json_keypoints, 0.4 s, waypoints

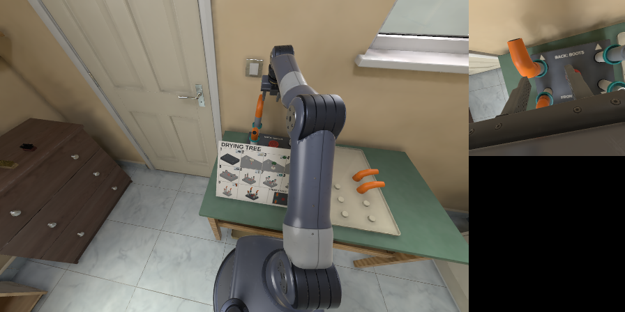R 736 110 360, 39 2 -92, 4 -100 0, 55. Base. Head 10 51. Camera 17 167 769, 63 11 -77, 17 -99 0
{"arm": {"points": [688.9, 108.5, 470.4, 734.3, 147.8, 359.9, 737.0, 72.9, 359.8]}, "base": [0.0, 0.0, 0.000], "head": [0.169, 0.882]}

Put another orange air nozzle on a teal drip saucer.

{"arm": {"points": [646.7, -32.9, 428.5, 667.7, 13.2, 314.0, 693.5, -53.9, 314.2]}, "base": [0.1, -0.1, 0.000]}
